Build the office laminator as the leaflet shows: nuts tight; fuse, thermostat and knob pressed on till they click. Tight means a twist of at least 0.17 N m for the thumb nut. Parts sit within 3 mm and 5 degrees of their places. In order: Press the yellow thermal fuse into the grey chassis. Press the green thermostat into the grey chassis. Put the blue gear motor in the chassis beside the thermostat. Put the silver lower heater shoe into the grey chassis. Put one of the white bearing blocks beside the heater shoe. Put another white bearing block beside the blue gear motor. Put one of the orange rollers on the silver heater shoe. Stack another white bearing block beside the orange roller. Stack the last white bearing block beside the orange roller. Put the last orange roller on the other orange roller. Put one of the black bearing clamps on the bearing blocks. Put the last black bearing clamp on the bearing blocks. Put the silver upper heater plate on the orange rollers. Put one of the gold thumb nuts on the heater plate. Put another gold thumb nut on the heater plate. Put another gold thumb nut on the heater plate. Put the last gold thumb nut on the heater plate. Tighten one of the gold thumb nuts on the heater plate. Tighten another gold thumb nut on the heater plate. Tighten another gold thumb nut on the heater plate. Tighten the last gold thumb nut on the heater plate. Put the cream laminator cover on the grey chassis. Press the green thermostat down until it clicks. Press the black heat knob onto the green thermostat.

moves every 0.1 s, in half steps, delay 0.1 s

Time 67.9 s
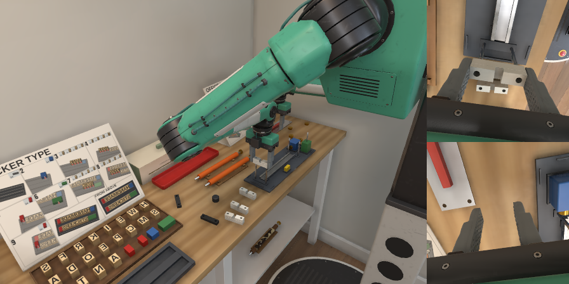C529 R565653551501600500574500433039e656604532 L536652472500600499574499433064e477582402

hold
hold
L500520496
L500544496
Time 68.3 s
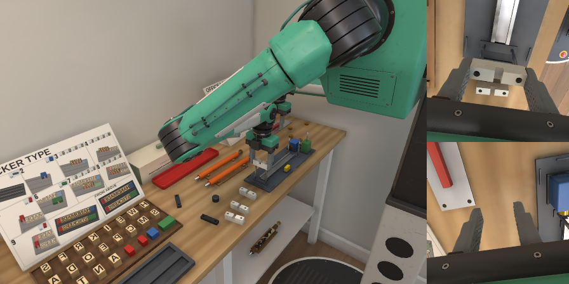C529 R565653551501600500574500433039e656604532 L536655472500600500574500433064e478583402

L500562496e513516500
L497568495e516516501
L497556495e513516500
L498540492e511512499
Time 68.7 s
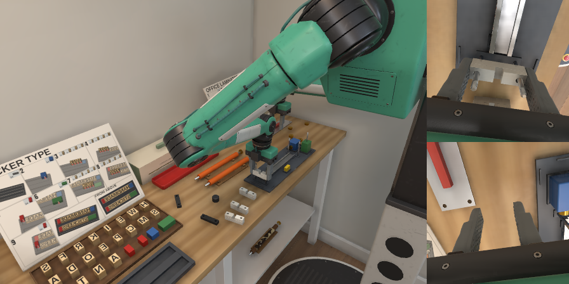C529 R565653551501600500574500433039e656604532 L536666472500600499574499433064e481587401

L498522492
hold
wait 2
L499498498500500500500
hold
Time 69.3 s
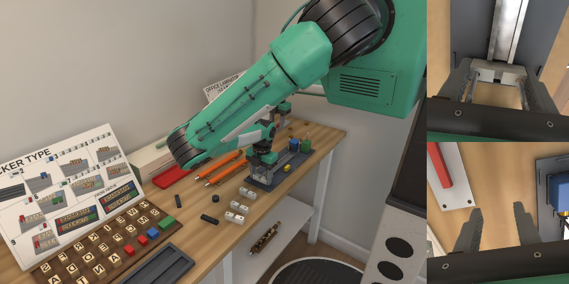C529 R565653551501600500574500433039e656604532 L536669472500600500574500433064e482588401

hold
hold
L501498497
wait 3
L501498497500500500514
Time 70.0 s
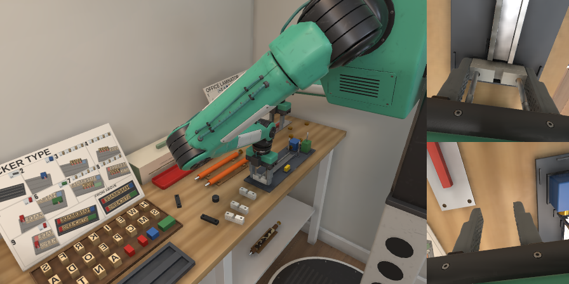C529 R565653551501600500574500433039e656604531 L536669472500600500574500433064e482588401

L501498497500500500509
hold
hold
L499494498
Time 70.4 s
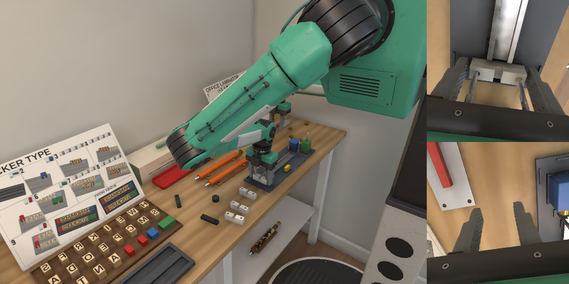C529 R565653551501600500574500433039e656604531 L536669472500600500574499433073e482588401

L497474499
L497450499
L496428497
L495420494
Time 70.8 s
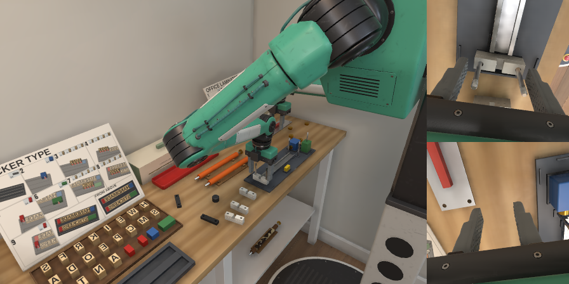C529 R565653551501600500574500433039e656604531 L536659472500600500574500433073e479584401

L487436482
L478460464498498501513
L464484439500496500500
L453500420500496500500
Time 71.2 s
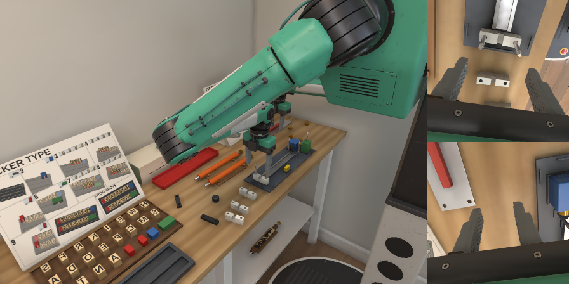C529 R565653551501600500574500433039e656604531 L531650465500600500575500434086e474579393

L445512413500496500500e474466408
L443516414
L442516417500498500500
L448516419500496500500
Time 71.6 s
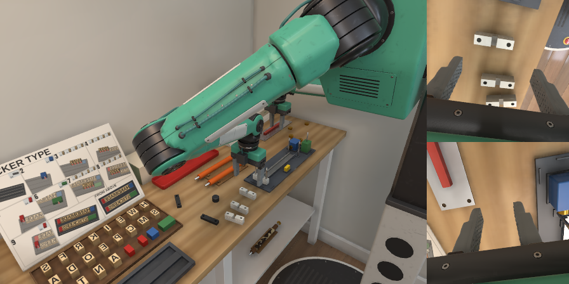C529 R565653551501600500574500433039e656604532 L519653447500600500577500436086e470572373

L460512435
L472508456
L485504478
hold
